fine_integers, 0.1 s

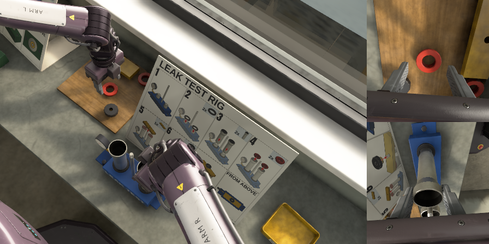R 396 -101 172, 0 35 -94, -100 0 0, 46. L 561 195 65, 0 0 -100, 100 0 0, 64. Base. Camera 196 -275 970, 40 21 -89, 61 -79 10
39599,-10146,17218,-20281,20229,3721,4595,56124,19485,6478,22196,22223,0,6439,0,0,0

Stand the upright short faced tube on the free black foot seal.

39511,-10131,17103,-20278,20223,3727,3616,56114,19493,6485,22195,22225,-3,6439,-3,-8,1
